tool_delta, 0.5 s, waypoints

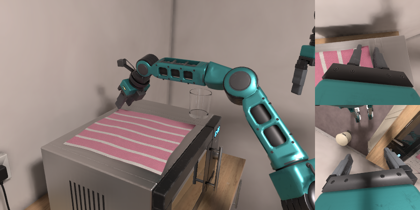R 456 204 695, 0 100 0, -95 0 -30, 94. L -116 332 871, -44 78 44, 70 0 71, 36. Camera 656, 1 36 93, 100 -3 0

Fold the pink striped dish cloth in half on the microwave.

R500500500 L491501510
